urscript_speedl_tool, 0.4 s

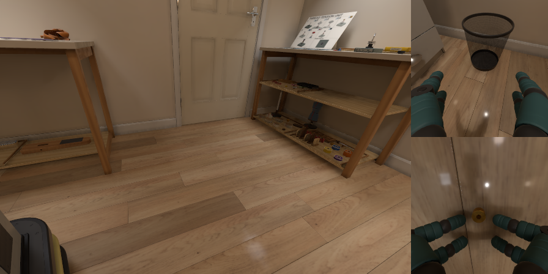R -1048 772 -96, 1 100 0, 32 0 -95, 35, tips 19 -26 110, 19 25 109, -19 25 109, -19 -25 110. L -820 442 -403, -61 57 -55, -67 0 74, 112, tips 19 66 131, 19 -66 131, -19 -66 131, -19 66 131. Base. Camera 775, 2 48 88, 100 -3 0

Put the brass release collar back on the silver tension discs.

speedl(in_tool([0.000, 0.000, 0.012, 0.00, 0.00, 0.00]), a=5) # right
rq_move(177) # right
set_thumb([0.000, 0.000, 0.000]) # right
set_index([0.000, 0.000, 0.000]) # right
set_middle([0.000, 0.000, 0.000]) # right
set_ring([0.000, 0.000, 0.000]) # right
speedl(in_tool([0.000, 0.000, 0.000, 0.00, 0.00, 0.00]), a=5) # left
rq_move(0) # left
set_thumb([0.000, 0.000, 0.000]) # left
set_index([0.000, 0.000, 0.000]) # left
set_middle([0.000, 0.000, 0.000]) # left
set_ring([0.000, 0.000, 0.000]) # left
set_base([0.000, 0.000, 0.000])
